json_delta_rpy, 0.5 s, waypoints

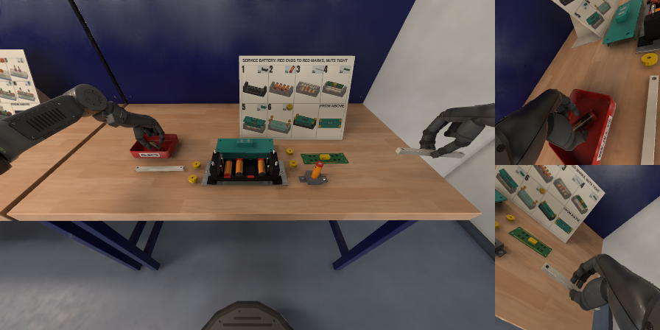R 477 -453 152, 0 0 -100, 100 0 0, 7, tips 15 35 124, 24 57 125, 6 56 125, -10 43 56, -22 42 51. L 659 348 28, 1 0 -100, -77 64 0, 17, tips 16 -25 124, 15 -69 125, 7 -44 64, -10 -42 57, -22 -41 52. Base. Head 0 36. Camera 165 0 413, 70 0 -71, 0 -100 0

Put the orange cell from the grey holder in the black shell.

{"right": {"position": {"x": -0.3, "y": -0.1, "z": 0.2}, "grip": 0.00, "thumb": {"thumb_x": 0.0, "thumb_y": 17.1, "thumb_z": -6.0}, "index": {"index_x": -2.1, "index_y": -8.1, "index_z": -3.3}, "middle": {"middle_x": -1.0, "middle_y": -10.2, "middle_z": -5.2}, "ring": {"ring_x": -0.1, "ring_y": 0.3, "ring_z": -0.2}, "little": {"little_x": 0.5, "little_y": -0.4, "little_z": 0.0}}, "left": {"position": {"x": -3.2, "y": -8.2, "z": 77.1}, "rotation": {"roll": -3.8, "pitch": 3.4, "yaw": 7.1}, "grip": 0.27, "thumb": {"thumb_x": -0.4, "thumb_y": 6.3, "thumb_z": -0.1}, "index": {"index_x": 0.1, "index_y": -5.1, "index_z": 0.0}, "middle": {"middle_x": 0.0, "middle_y": 0.2, "middle_z": 9.5}, "ring": {"ring_x": 0.0, "ring_y": 1.4, "ring_z": 6.1}, "little": {"little_x": 0.4, "little_y": 1.7, "little_z": 6.2}}}
